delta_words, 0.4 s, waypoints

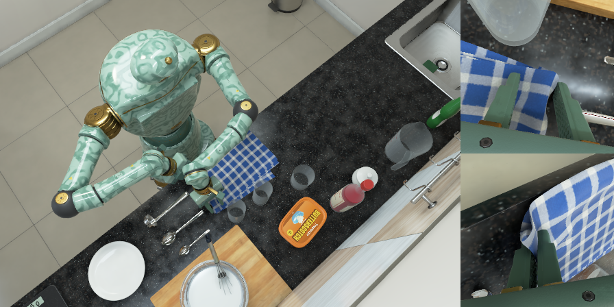R -149 1253 363, 58 81 9, 60 -50 62, 4. L -62 1256 233, 29 89 -36, -77 -1 -63, 37. Camera 1280, -1 94 33, 100 1 0

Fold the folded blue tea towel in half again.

R right 0 tipaway 0 close 3 L right 2 up 1 near 1 tipaway 0 close 22
